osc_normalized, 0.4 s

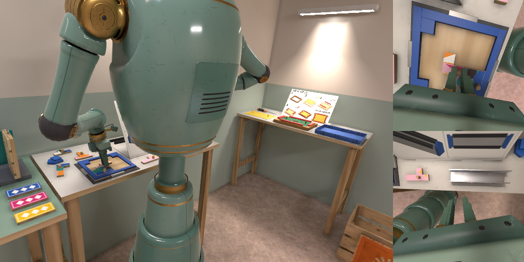R 215 -296 151, 25 7 -97, 26 -97 0, 20. L 333 104 32, 0 -17 -99, -100 1 0, 11. Base. Camera -574 494 516, 65 -69 -32, -71 -70 8

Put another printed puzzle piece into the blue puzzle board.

[0.000, 0.000, 0.000, 0.000, 0.000, 0.000, 0.64, 0.000, 0.000, 0.000, 0.000, 0.000, 0.000, 0.53, 0.000, 0.000, 0.000]
